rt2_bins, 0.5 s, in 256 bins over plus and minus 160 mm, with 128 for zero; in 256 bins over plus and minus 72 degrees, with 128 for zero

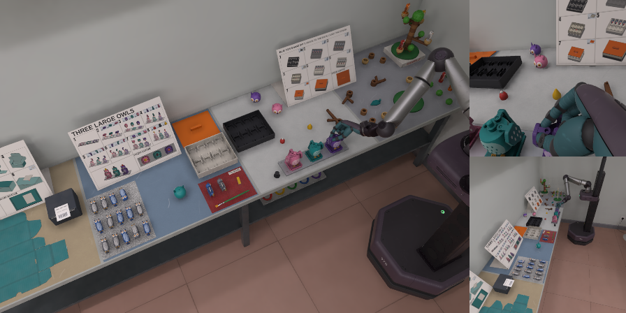R 455 393 89, 11 70 -70, 99 -10 6, 0, tips 15 37 125, 16 58 125, 7 44 67, -10 42 60, -22 40 54. Base. Camera -398 1223 1526, 54 -21 -81, -43 -90 -5

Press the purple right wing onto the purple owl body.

0 128 128 127 128 128 128 254 128 129 127 128 128 128 128 128 128 128 128 128 128 128 128 128 128 128
